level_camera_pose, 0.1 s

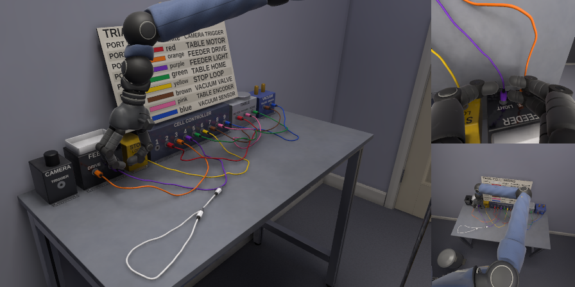R -248 440 824, -20 97 -13, -68 -23 -70, 17, tips 0 -20 158, 15 19 160, -15 19 160. Camera 505, 0 41 91, 100 0 0
R438610456480597487432477430017t500500500i500500500m500500500

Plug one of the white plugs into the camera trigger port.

R446607455482598491422480441017
